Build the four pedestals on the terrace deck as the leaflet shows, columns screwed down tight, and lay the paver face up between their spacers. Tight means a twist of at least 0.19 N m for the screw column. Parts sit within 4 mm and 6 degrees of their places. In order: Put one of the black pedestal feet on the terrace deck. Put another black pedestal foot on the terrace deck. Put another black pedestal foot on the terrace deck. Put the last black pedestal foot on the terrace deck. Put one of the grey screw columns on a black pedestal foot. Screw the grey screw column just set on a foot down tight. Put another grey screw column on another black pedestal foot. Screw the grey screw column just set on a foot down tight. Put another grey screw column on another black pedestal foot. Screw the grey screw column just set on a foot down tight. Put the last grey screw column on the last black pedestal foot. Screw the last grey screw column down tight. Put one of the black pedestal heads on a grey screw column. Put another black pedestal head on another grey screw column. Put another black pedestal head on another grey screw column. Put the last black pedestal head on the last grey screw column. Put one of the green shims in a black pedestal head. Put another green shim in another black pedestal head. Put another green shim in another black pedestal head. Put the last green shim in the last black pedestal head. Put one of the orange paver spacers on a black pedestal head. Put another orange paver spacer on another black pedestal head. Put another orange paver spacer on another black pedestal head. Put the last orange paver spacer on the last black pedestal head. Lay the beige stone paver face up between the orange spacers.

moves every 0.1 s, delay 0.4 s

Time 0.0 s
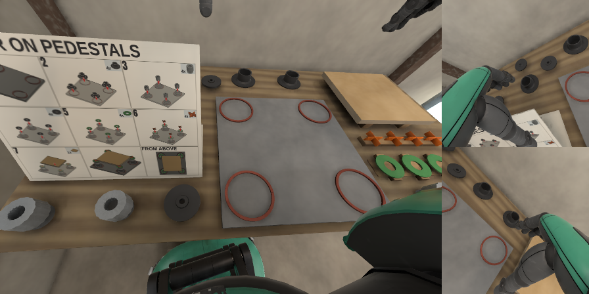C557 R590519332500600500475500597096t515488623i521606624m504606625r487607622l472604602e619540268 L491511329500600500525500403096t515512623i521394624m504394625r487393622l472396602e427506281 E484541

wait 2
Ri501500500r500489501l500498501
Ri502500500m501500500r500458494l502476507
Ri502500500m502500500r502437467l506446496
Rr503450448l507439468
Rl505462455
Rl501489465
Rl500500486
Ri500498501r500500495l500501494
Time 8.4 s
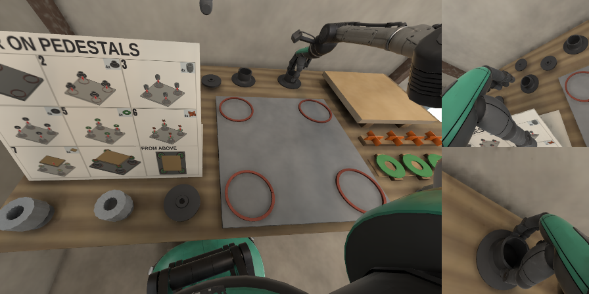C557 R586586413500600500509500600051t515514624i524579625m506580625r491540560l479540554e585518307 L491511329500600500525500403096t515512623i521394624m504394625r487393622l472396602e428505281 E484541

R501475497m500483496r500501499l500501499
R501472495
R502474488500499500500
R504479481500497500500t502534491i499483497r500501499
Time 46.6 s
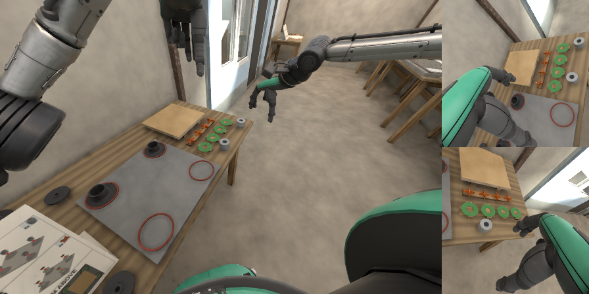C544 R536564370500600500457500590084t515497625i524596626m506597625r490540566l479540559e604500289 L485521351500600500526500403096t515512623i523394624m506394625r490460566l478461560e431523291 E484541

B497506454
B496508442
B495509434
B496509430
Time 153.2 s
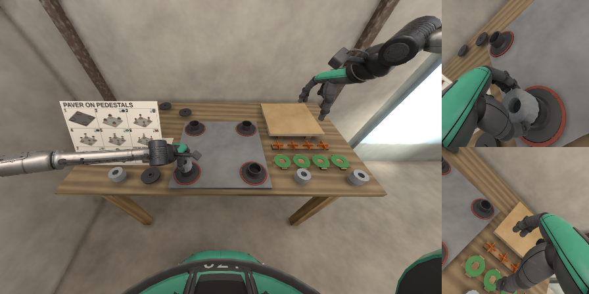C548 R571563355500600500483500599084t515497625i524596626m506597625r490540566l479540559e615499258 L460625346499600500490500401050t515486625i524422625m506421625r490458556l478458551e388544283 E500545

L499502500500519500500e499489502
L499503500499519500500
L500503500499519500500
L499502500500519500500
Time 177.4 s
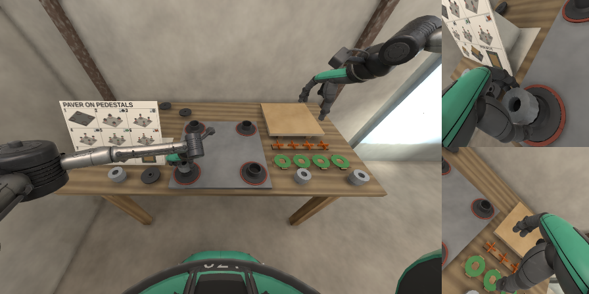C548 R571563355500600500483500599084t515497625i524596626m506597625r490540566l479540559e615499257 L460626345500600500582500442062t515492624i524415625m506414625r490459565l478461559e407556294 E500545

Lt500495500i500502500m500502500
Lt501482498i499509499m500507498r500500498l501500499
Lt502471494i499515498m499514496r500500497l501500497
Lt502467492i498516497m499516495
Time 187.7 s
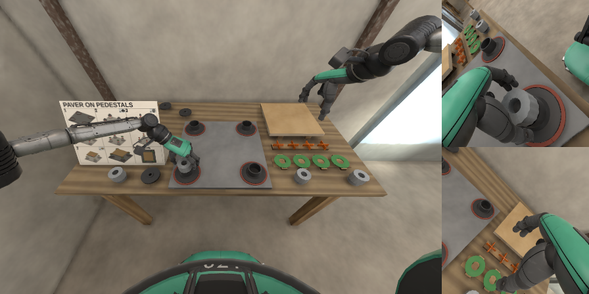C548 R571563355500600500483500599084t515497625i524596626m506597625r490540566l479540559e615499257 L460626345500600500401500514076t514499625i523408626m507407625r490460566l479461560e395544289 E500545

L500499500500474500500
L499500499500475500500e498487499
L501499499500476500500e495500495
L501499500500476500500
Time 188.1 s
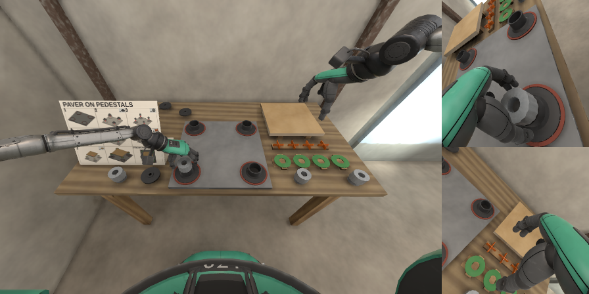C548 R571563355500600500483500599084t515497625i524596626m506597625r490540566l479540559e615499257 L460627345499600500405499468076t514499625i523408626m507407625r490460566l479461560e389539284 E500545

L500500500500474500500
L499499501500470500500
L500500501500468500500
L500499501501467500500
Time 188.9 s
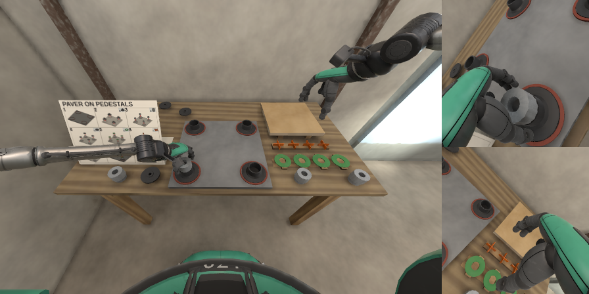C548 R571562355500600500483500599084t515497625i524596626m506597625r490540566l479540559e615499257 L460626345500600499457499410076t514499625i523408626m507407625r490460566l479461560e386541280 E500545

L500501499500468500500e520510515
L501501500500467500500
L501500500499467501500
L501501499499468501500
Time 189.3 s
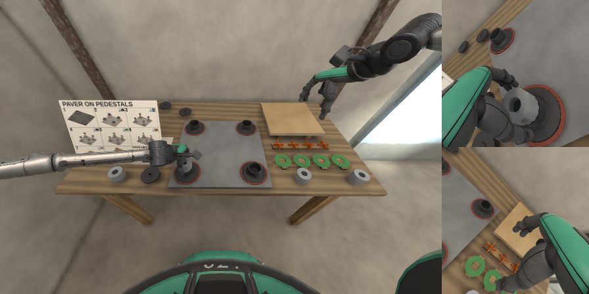C548 R571562355500600500483500599084t515497625i524596626m506597625r490540566l479540559e615499257 L460626345500600500502500400076t514499625i523408626m507407625r490460566l479461560e389547283 E500545

L500501499499471501500e522509514
L500501499499474501500e520504513
L500500500499480501500
L501500500500486500500
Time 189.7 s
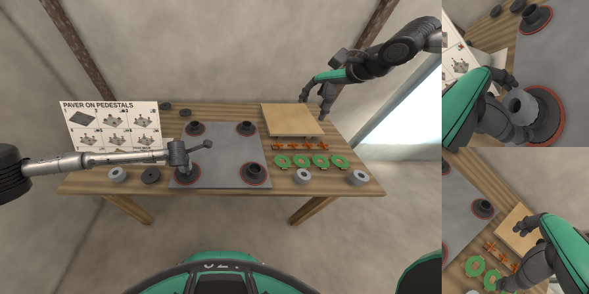C548 R571563355500600500483500599084t515497625i524596626m506597625r490540566l479540559e615499258 L460626346501600501549500413076t514499625i523408626m507407625r490460566l479461560e398553289 E500545

L500501499500492500500
hold
hold
Lm500501500
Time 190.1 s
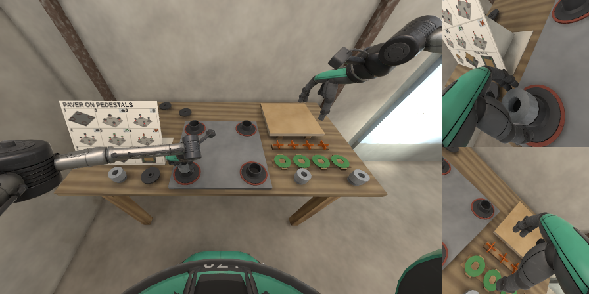C548 R571563355500600500483500599084t515497625i524596626m506597625r490540566l479540559e615499257 L460626346500600500578500437076t514499625i523408626m507407625r490460566l479461560e406555293 E500545

Lt501496500i500503500m500505500
hold
Lt500496500i500503500m500505500
Lt500496500i500503500m500505500
Lt500496500i500503500m500505500
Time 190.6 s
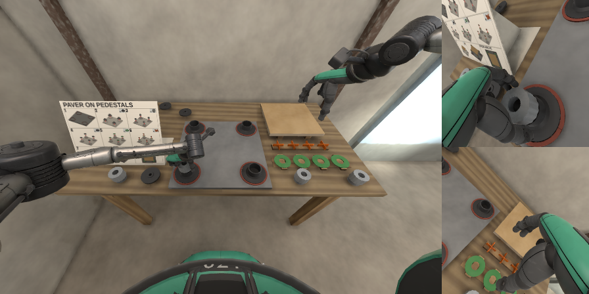C548 R571563355500600500483500599084t515497625i524596626m506597625r490540566l479540559e615499257 L460627346500600500582500443076t514499625i523408626m507408625r490460566l479461560e407556294 E500545

Lt500496500i500504500m500505500
Lt500496500m500505500
Lt500496500i500504500m500505500
Lt500496500i500504500m499500500
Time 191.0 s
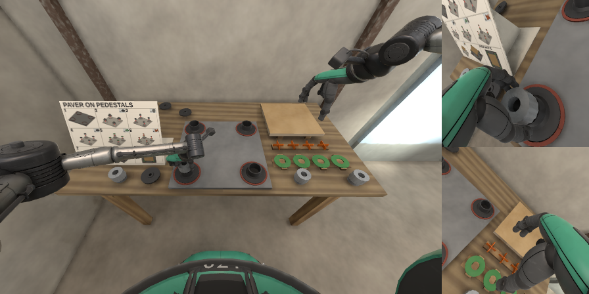C548 R571563355500600500483500599084t515497625i524596626m506597625r490540566l479540559e615499257 L460627346500600500582500442065t515494625i523412626m507415625r490460566l479461560e407556294 E500545

Lt500496500i500504500m500499500
Lt500501500i500504500
Li500505500
Lt500492499i500504499m500505499
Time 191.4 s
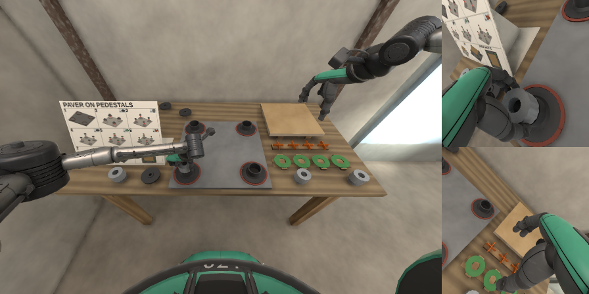C548 R571563355500600500483500599084t515497625i524596626m506597625r490540566l479540559e615499257 L460627346500600500582500442056t515489625i523417626m507420626r490460566l479461560e407556294 E500545

Lt501478497i499509499m500511498r500500497l500500498
Lt502467493i499515498m499515496l501500497
Lt503467492i499516497m499515496r500500497
Lt503466492i499519497m499517496r500500497l501499497
L500500500500502500500
L500500500500505500500r500500497l500500498
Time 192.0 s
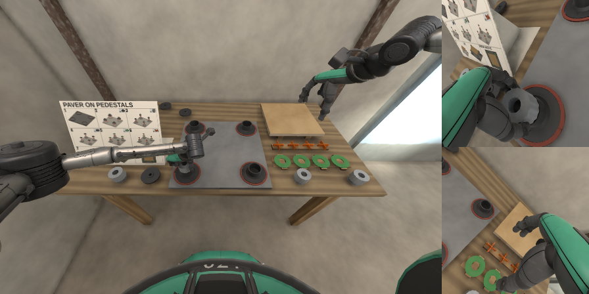C548 R571563355500600500483500599084t515497625i524596626m506597625r490540566l479540559e615499257 L460627346500600500582500442051t515487624i523420625m506421625r490460564l479461559e407556294 E500545

L499501499500509500500r500499497l500500498
L500502499500512500500
L500502499500515500500r500499497l500499498e490492496
L500502499500518500500
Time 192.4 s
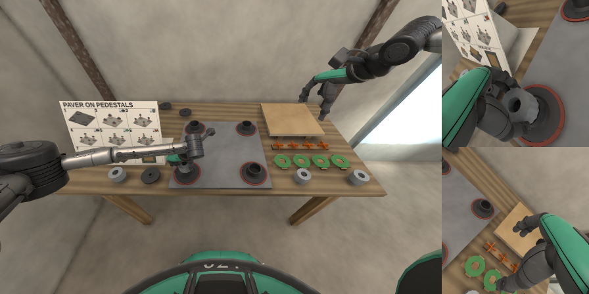C548 R571563355500600500483500599084t515497625i524596626m506597625r490540566l479540559e615499257 L460627346500600500580500441050t515486624i524421625m505422625r490460561l479460555e407556294 E500545

L500502500500519500500
L500502500499519500500t501466491m501516495r500499499l500499499
L500502499500519500500
L500502499500520500500
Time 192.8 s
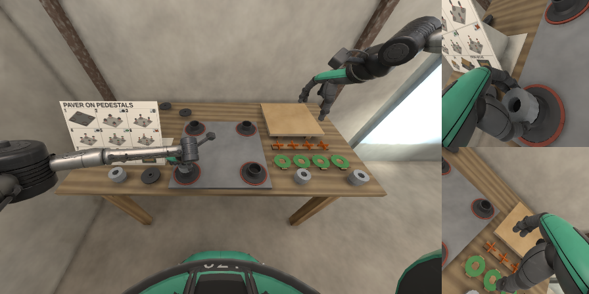C548 R571563355500600500483500599084t515497625i524596626m506597625r490540566l479540559e615499258 L460627346500600500568500427049t516486624i524421626m505422625r490459558l479460553e404555293 E500545

L499502499500520500500
L499502499500519500500
L499502499500519500500e488491493
L499502499500519500500
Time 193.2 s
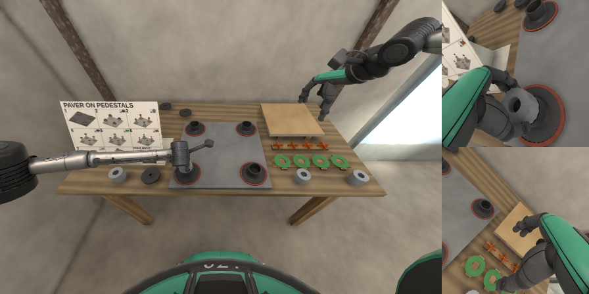C548 R571563355500600500483500599084t515497625i524596626m506597625r490540566l479540559e615499258 L460627346500600500545501411049t515486624i525421626m506421625r490458556l478459551e398552290 E500545

L499502499499519500500
L499502499499520500500
L499502499500520500500
L499502499500519499500
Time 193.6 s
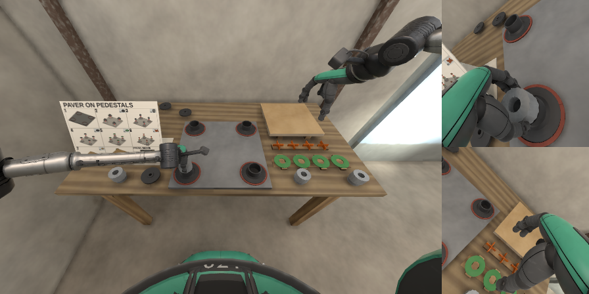C548 R571563355500600500483500599084t515497625i524596626m506597625r490540566l479540559e615498258 L460627346500600501518501402049t515486624i525421626m507421625r490458556l478459551e393548286 E500545

L500502499500519499500t503467491i497518496r499499499l500499499
L500502499500519500500
L500502499499519500500e496490498
L500502499499519500500
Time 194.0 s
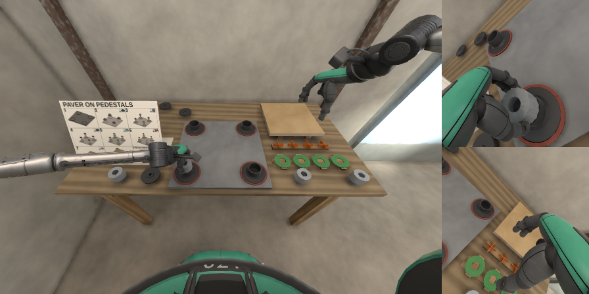C548 R571563355500600500483500599084t515497625i524596626m506597625r490540566l479540559e615499257 L460627346500600501489500401049t515486624i525421626m507421625r490458556l478459551e389546283 E500545

L500501499500519500500
L499501499500520500500
L500502499499520500500
L500502499499519500500e504485508
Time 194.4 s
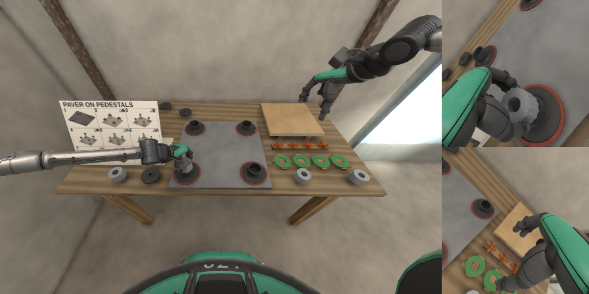C548 R571563355500600500483500599084t515497625i524596626m506597625r490540566l479540559e615499257 L460627346500600500462500407050t515486624i524421625m506421625r489457556l478458551e386543281 E500545

L500502499500519500500
L499502499500519500500e504491506
L499502500499519500500e503499503
L499502500499519500500
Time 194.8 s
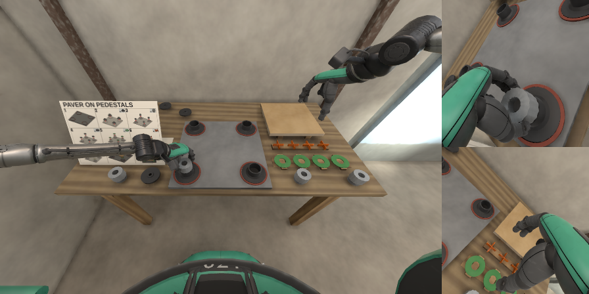C548 R571563355500600500483500599084t515497625i524596626m506597625r490540566l479540559e615499257 L460627345500600500437500422049t515486624i524421625m506422625r489457556l478458551e386538281 E500545

L499502500500519500500
L500502500500520500500
L500502500500520500500
L500502500499519500500
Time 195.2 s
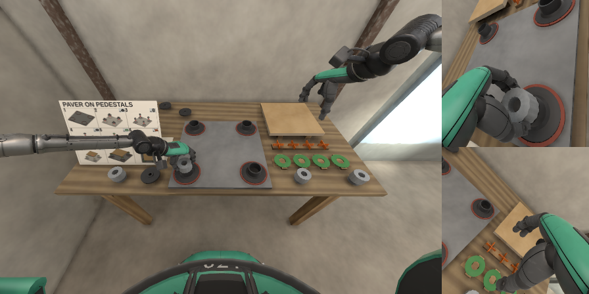C548 R571563355500600500483500599084t515497625i524596626m506597625r490540566l479540559e615499257 L460627346500600500418500442049t516486624i524421625m506422625r489457556l478458551e387534284 E500545

L499502500499519500500
L499502500500520500500
L500502499500520500500
L500502500499519500500e511505510
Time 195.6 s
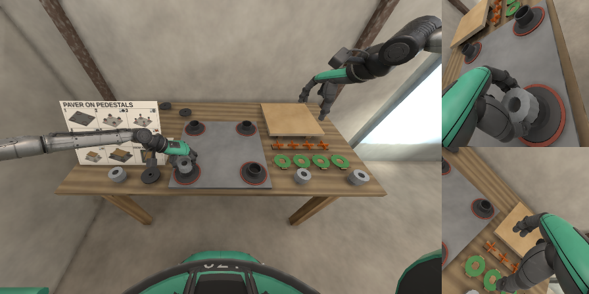C548 R571563355500600500483500599084t515497625i524596626m506597625r490540566l479540559e615499258 L460627346500600501405500468049t516486624i524421625m506422625r489457556l478458551e388539284 E500545

L500502500499519500500
L500501500500519500500
L500501499500520500500
L500502499499520501500
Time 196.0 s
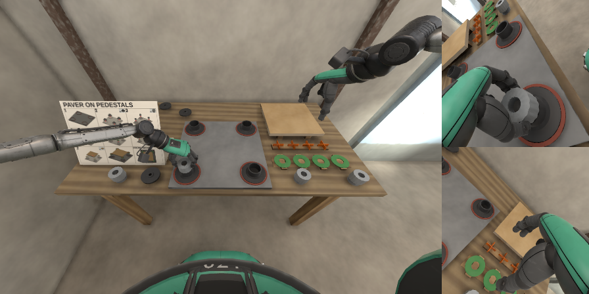C548 R571563355500600500483500599084t515497625i524596626m506597625r490540566l479540559e615499258 L460627346500600501400500495049t516486624i524421625m506422625r489457556l478458551e391543286 E500545

L500502499499519501500
L500502499499519500500
L499502499500520500500e517501511
L500502500500520501500
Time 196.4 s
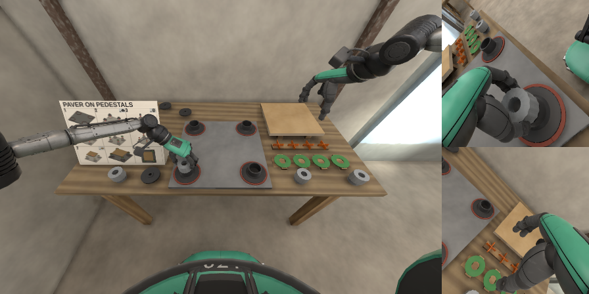C548 R571563355500600500483500599084t515497625i524596626m506597625r490540566l479540559e615499257 L460627346501600501403500524049t516486624i524421625m506422625r489457556l478458551e396545290 E500545

L500502500499519501500
L500502500499519500500t500466492m500516496
L500501499500520500500
L500501499500520501500
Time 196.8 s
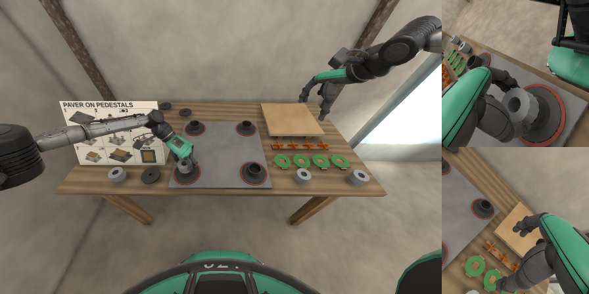C548 R571563355500600500483500599084t515497625i524596626m506597625r490540566l479540559e615499258 L460628346501600501413500550049t516486624i524421625m506422625r489457556l478458551e402547294 E500545

L500502500500518501500
L500501500500516501500
L500501500499512501500
L500502500499509501500
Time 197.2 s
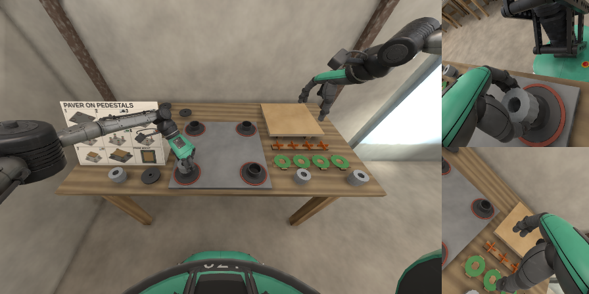C548 R571563355500600500483500599084t515497625i524596626m506597625r490540566l479540559e615499258 L460628346501600501431500572049t515486624i524421625m506422625r489457556l478458551e410548298 E500545

L499501500500506500500
hold
hold
Lt502469493i497516497m500514496
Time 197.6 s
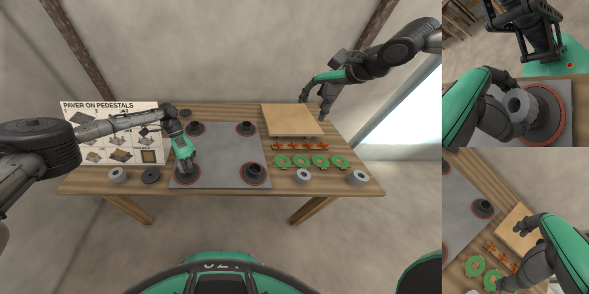C548 R571563355500600500483500599084t515497625i524596626m506597625r490540566l479540559e615499258 L460628346500600500447500585049t515486624i524421625m506422625r489457556l478458551e416548301 E500545

L500502499t501486498i499507499m500507499
Lt500501500i501500500m500500501
Lt500501500i500499500m500499500
Lt500501500i500498500m500498500
Lt500501500i500498500m500498500
Lt500503500i500496500m500496500
Lt500509500i500491500m500491500r500502504l500502503
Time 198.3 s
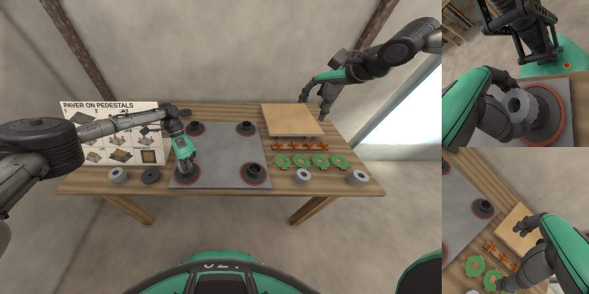C548 R571563355500600500483500599084t515497625i524596626m506597625r490540566l479540559e615499258 L460628346501600500450500587051t515488624i524421625m506421625r489457556l478458551e417549301 E500545

Lt500510500i500488500m500488500r500501504l501503505
Li500493500m500492500r500502507l501503505
Lt501502500l501501504
Lr500500504l500500504
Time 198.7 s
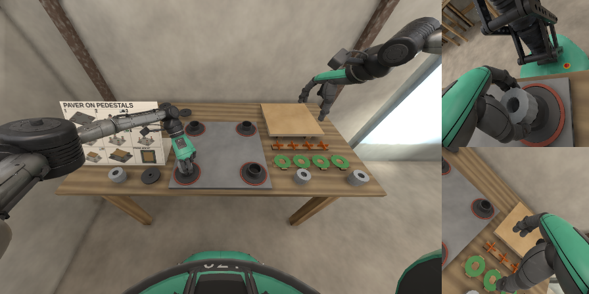C548 R571563355500600500483500599084t515497625i524596626m506597625r490540566l479540559e615499258 L460628345501600500450500587057t515490624i524418625m506418625r489457556l478458551e417549301 E500545

Lr500500502
Lr500500502
hold
L500499500r500500501l501500501
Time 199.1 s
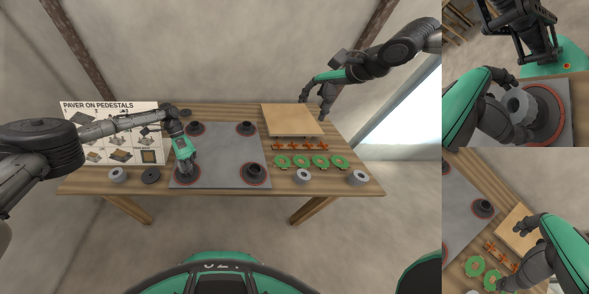C548 R571563355500600500483500599084t515497625i524596626m506597625r490540566l479540559e615499258 L460628345500600500450500587076t515499624i524408625m506408625r490460562l479461556e417549301 E500545

L500498500e500495502
L500497500
L500497500
L500498500
hold
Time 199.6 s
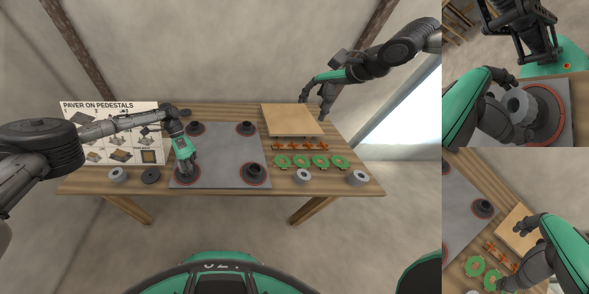C548 R571563355500600500483500599084t515497625i524596626m506597625r490540566l479540559e615499258 L460628345500600500450500587076t515499624i524408625m506408625r490460565l478461559e417549301 E500545

hold
L500500500500496500500
L500500500500491500500
L500500500500484500500
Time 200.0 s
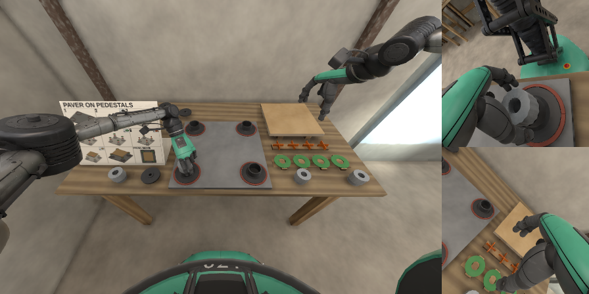C548 R571563355500600500483500599084t515497625i524596626m506597625r490540566l479540559e615499257 L460627345500600500450500587076t515499624i524408625m506408625r490460566l479461560e416547302 E500545

L499500499500478500500
L499500499500473500500
L500499500500470500500e474496486
L500499500500469500500
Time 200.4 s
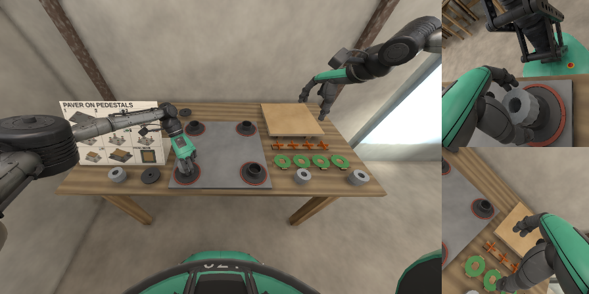C548 R571563355500600500483500599084t515497625i524596626m506597625r490540566l479540559e615499257 L460627346500600500443500582076t515499624i524408625m506408625r490460566l479461560e415547301 E500545

L500499500500468500500
L500500499500468499500
L499500500501468499500e477493483
L499500500501468499500
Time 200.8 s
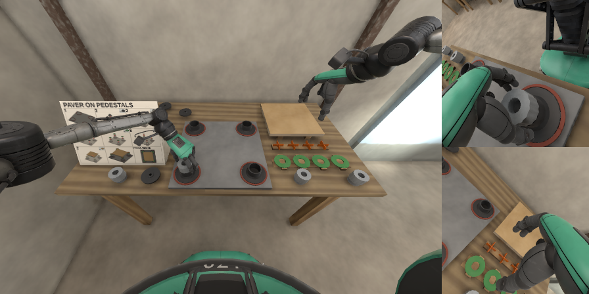C548 R571563355500600500483500599084t515497625i524596626m506597625r490540566l479540559e615499258 L460627346499600500415500552076t515499624i524408625m506408625r490460566l479461560e406547296 E500545

L500499500500469500500
L500500499500469500500
L500499500500469500500e488484491
L500500500500471500500
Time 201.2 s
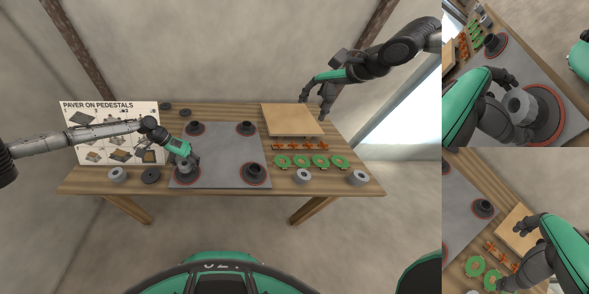C548 R571563355500600500483500599084t515497625i524596626m506597625r490540566l479540559e615499258 L460627346500600500400500507076t515499624i524408625m506408625r490460566l479461560e395545289 E500545

L500499500500473500500
L500499499500475500500e497488497
L500500498500476500500e494503493
L500500498500475500500
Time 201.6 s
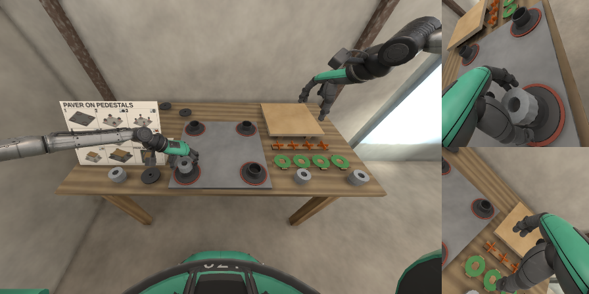C548 R571563355500600500483500599084t515497625i524596626m506597625r490540566l479540559e615499258 L460627346500600500407499463076t515499624i524408625m506408625r490460566l479461560e389540284 E500545

L500501500500472500500
L500498503501470500500
L500500501501468500500
L500499501501467500500
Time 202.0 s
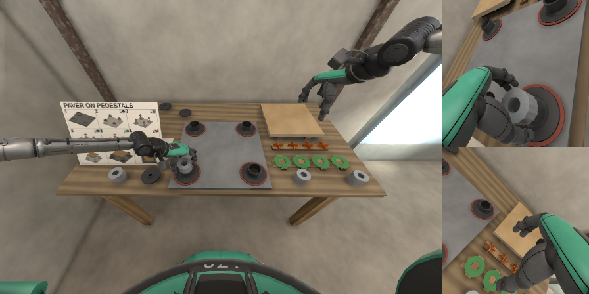C548 R571563355500600500483500599084t515497625i524596626m506597625r490540566l479540559e615498258 L460627345500600499427499432076t515499624i524408625m506408625r490460566l479461560e387535283 E500545

L500499501500467500500
L500500500500468501500
L500500500500468501500
L500500500500468501500
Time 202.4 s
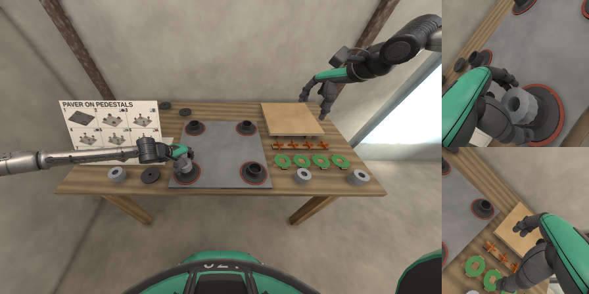C548 R571563355500600500483500599084t515497625i524596626m506597625r490540566l479540559e615499257 L460627345500600500463500407076t515499624i524408625m506408625r490460566l479461560e386542280 E500545

L500501500500468501500e520510516
L500501500500468501500
L500500500499468500500
L500501499499468500500
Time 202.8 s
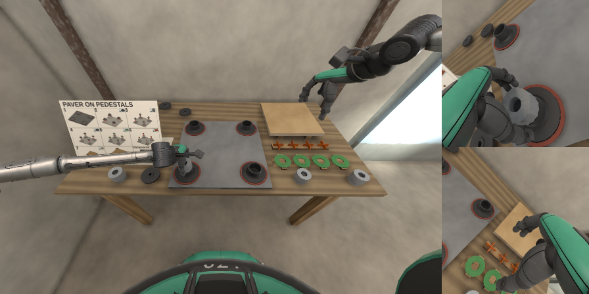C548 R571563355500600500483500599084t515497625i524596626m506597625r490540566l479540559e615499257 L460626345500600500510500401076t515499624i524408625m506408625r490460566l479461560e390549282 E500545

L500501499499470501500e523508514
L500501499499474501500e521503514
L501500500500481501500
L501500500500487501500
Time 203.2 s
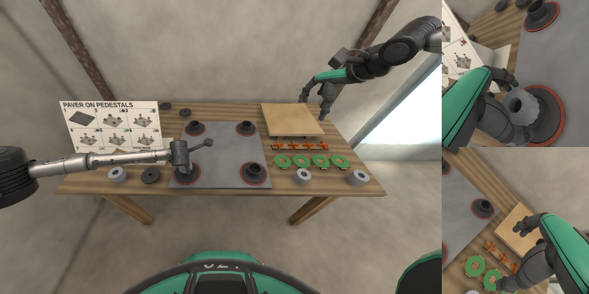C548 R571563355500600500483500599084t515497625i524596626m506597625r490540566l479540559e615499258 L460627346501600500554500416076t515499624i524408625m506408625r490460566l479461560e398554288 E500545

L500500500499493500500
hold
hold
hold
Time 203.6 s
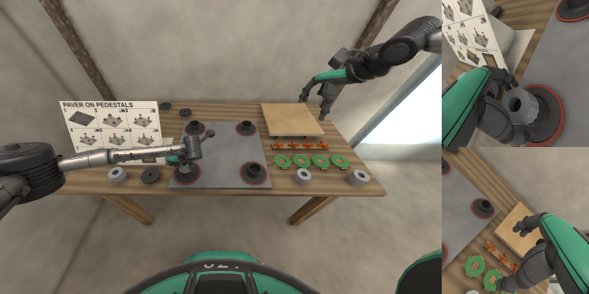C548 R571563355500600500483500599084t515497625i524596626m506597625r490540566l479540559e615499257 L460627346500600501579500439076t515499624i524408625m506408625r490460566l479461560e406556293 E500545

Lt500494500i499506500m500504500
Lm500505500
Lt500494500i500506500m500505500
Lt500495500i500506500m500505500
Lt499495500i500506500m500505500
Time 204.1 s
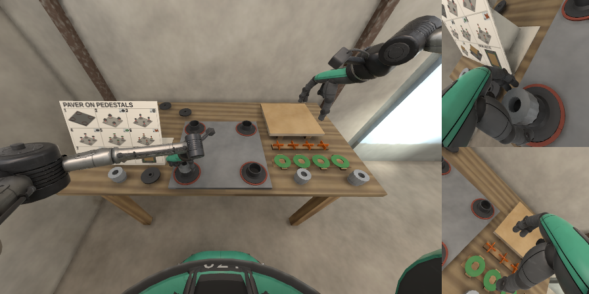C548 R571563355500600500483500599084t515497625i524596626m506597625r490540566l479540559e615499257 L460627346500600500582500442075t515499624i524408625m506408625r490460566l479461560e407557294 E500545

Lt499495500i500505500m500505500
Lt500495500i500505500m500505500
Lt500496500i500499500m500505500
Lt500501500i500499500m500505500
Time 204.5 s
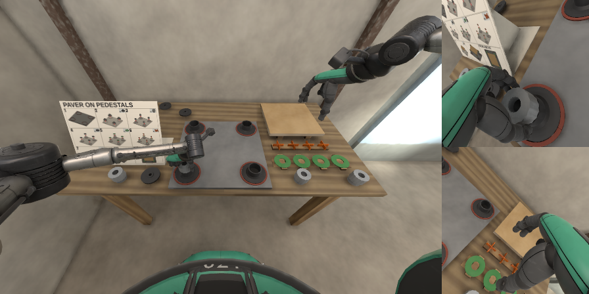C548 R571563355500600500483500599084t515497625i524596626m506597625r490540566l479540559e615499257 L460627346500600500582500442060t516491624i524417625m506415625r490460566l479461560e407557294 E500545

Lt500497500i500502500m500501500
Lt501484498i499509499m500507498r500500499l500500498
Lt502471495i499515499m500512497r500500497
Lt503466492i499517498m500515496l501500497
Lm500515496r500500497
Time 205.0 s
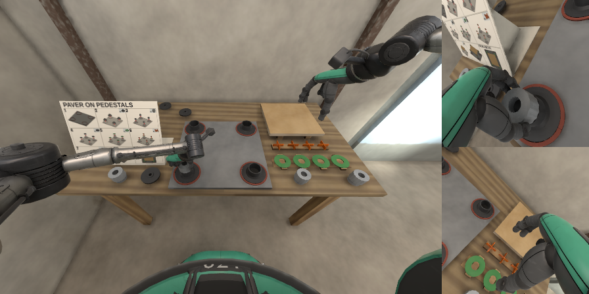C548 R571563355500600500483500599084t515497625i524596626m506597625r490540566l479540559e615499257 L460627346500600500582500442054t515489624i524418625m506420626r490460566l479461560e407557294 E500545

L500501500500503500500t503466492i498518497m500517496r500500497l501500497
L500503500500507500500
L500504500500511500500r500500497l500500498
L500505500500515500500r500499497l500500498
L500505500500518500500
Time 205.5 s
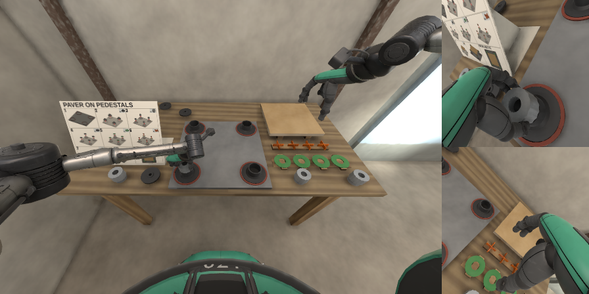C548 R571563355500600500483500599084t515497625i524596626m506597625r490540566l479540559e615499257 L460627346500600500582500442050t515486624i524420626m506421625r490460563l479461557e407557294 E500545

L501505500500519500500t501466491r500499498l500499498e488492495
L501505500500520500500
L501505500499521500500
L500505500499521500500t499466491m501515496r500499499l500499499
